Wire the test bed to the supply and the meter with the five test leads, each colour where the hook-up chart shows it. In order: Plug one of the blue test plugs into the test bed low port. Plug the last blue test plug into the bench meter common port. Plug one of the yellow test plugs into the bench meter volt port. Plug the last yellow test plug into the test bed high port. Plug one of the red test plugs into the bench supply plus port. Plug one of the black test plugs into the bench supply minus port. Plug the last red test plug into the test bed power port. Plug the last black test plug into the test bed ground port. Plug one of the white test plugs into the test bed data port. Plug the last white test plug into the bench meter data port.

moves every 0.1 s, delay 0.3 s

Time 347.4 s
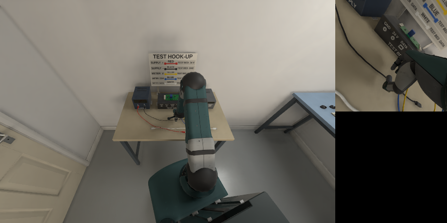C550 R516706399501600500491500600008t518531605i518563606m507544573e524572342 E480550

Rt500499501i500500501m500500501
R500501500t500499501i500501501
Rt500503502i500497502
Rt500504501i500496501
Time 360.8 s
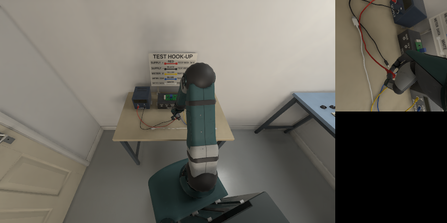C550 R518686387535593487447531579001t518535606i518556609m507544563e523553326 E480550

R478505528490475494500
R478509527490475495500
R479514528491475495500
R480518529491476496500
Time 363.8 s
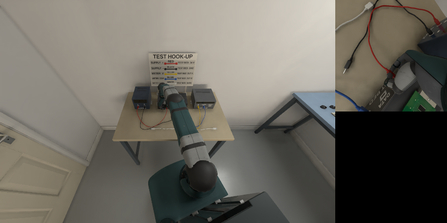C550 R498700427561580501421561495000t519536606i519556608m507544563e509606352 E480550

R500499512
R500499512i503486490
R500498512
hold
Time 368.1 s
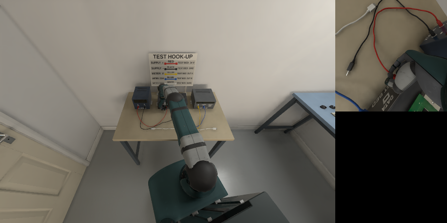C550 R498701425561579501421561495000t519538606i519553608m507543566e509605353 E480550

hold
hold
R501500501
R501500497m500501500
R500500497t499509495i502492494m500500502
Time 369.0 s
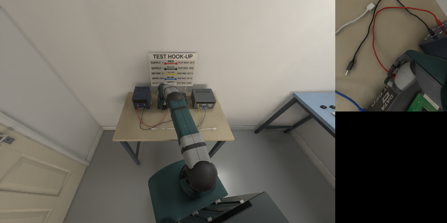C550 R498701424561580502421561495000t519538606i519553608m507545563e509603351 E480550

Rt500495500i500503500m500500504
Rt500499499
R499498500
R494491500500499500500
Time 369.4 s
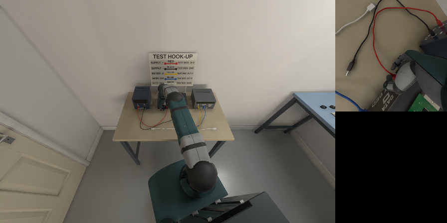C550 R498701424561580501421561495011t517529607i517566607m507544570e509603351 E480550

R489483499500498500500
R487476492500497500500
R490473483501499500500
R500477479506507502500
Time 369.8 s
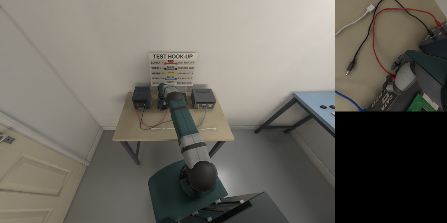C550 R497699424561580502421561495012t517528607i518566607m507544574e508602351 E480550

R512484478511517504500
R518491481513522505500
R518495486513523506500
R518500488513524507500
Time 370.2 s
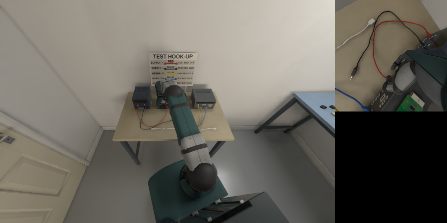C550 R494688417559581504419559503012t517528606i518566607m507544574e509580344 E480550

R518504488513524508500
R519508488513523509500
R520512488513522510500
R520517488513522510500
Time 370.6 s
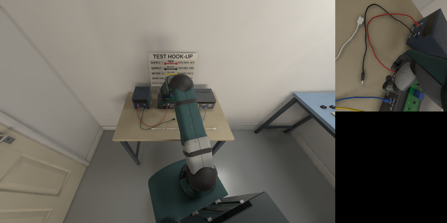C550 R501687411553585501421548538012t517528606i518566607m507544574e513569339 E480550

R519521488513521511500
R519522489513520511500
R518521489512518511500
R514516491509514509500
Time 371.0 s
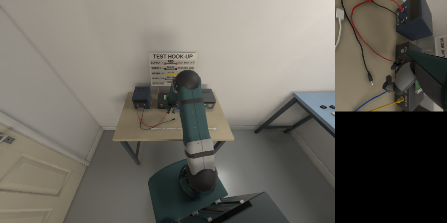C550 R509693406540592502435526571012t517528606i518566607m507544574e518564336 E480550

R509510495506509506500
R505505498503505503500
hold
R501500500
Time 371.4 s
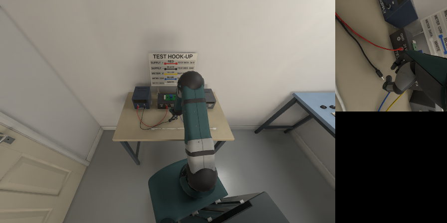C550 R515702402525596510456502590012t517528606i518566607m507544574e522568339 E480550

hold
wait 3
R494507498501497499500
R489513497501495498500
R491514497
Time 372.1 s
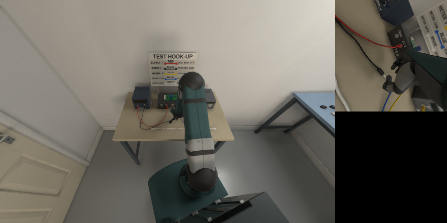C550 R517703401524597511458500591012t517528606i518566607m507544574e523568340 E480550

R495513498501498499500
R498512499
R500510500500500500500
R500506500
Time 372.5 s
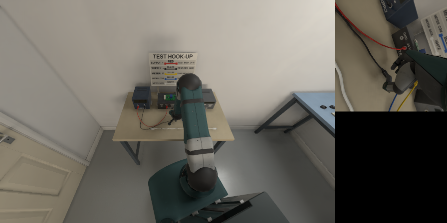C550 R514707400525596513454500589012t517528606i518566607m507544574e521572341 E480550

hold
hold
Rt500505500i500495500
hold
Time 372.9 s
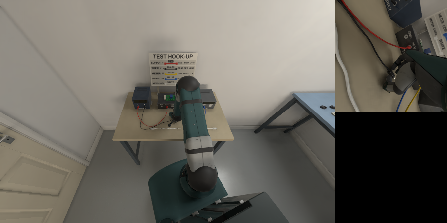C550 R513711400525596513453500588012t517528606i518566607m507544574e520575344 E480550

Ri500495500
Ri500495500
Rt500501500i500495500
Rt500502500i500495500
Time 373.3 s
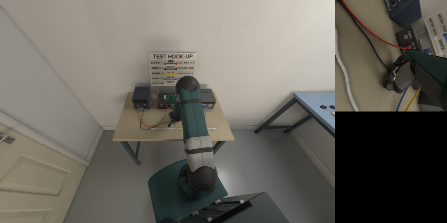C550 R513711400525596513453500588005t517532607i518562608m507544574e520575344 E480550

Rt500503500i500495500
Rt500501499i500498499
Rt501507495i501493495m500500498
Rt502513492i503488492m500500497
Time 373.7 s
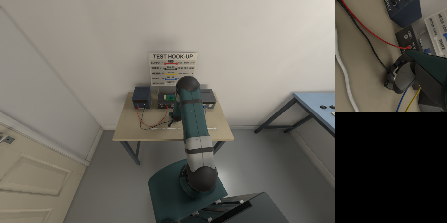C550 R513711400525596513453500588002t517534607i518557608m507544574e520575344 E480550

Rt502514492i503487492m500500497
Rt502516492i503486491m500500497
Ri503485491m500500497
Rm500500497
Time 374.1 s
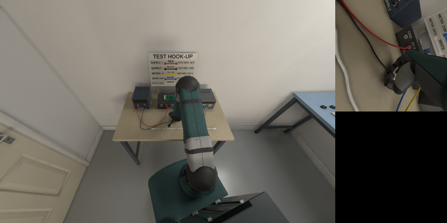C550 R513711400525596513453500588001t517534606i519556607m507544572e520575344 E480550

Rm500500497
R500498500
R500488500m500500497
R499475501500499499500
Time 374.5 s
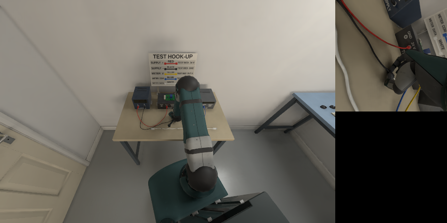C550 R513711400525596513453500588000t518535606i519556608m507544567e520575344 E480550

R494467503498494496500m500500497
R488465506495488492500
R482470509493483489500
R478478510492480488500m500501499
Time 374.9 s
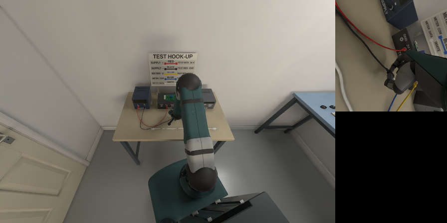C550 R513704401526596513452501588000t517535606i519556608m507544565e520571341 E480550

R477483512492479488500
R478487512492478488500
R477492511492477488500
R476497510491477489500
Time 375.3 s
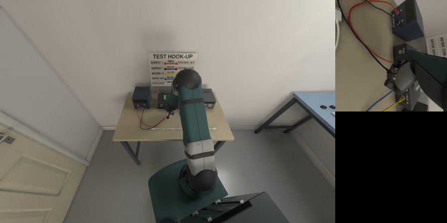C550 R505692404538592513432519571001t517535606i519556608m507544563e517562334 E480550

R476502511491476489500
R477507511492476490500
R478511511493477491500
R479513513493479492500
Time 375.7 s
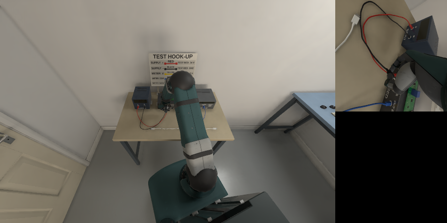C550 R496689410549585517417540540001t517535606i519556608m507545562e512565335 E480550

R483516517494483494500
R488518520496487496500
R494517519498493498500
R499513516
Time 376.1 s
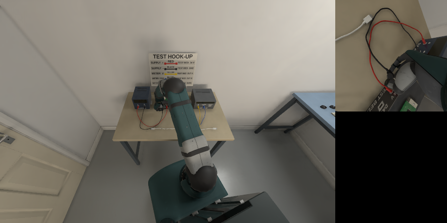C550 R487693415553581525416554506001t517535606i519556608m507545562e506575340 E480550

R501507509
R500502503
hold
hold
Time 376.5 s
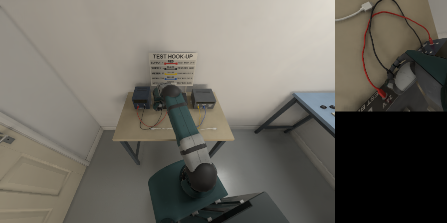C550 R485700423554580527418557497001t517535606i519556608m507545562e503589346 E480550

hold
hold
R501500501501501501500
R501500504503502502500
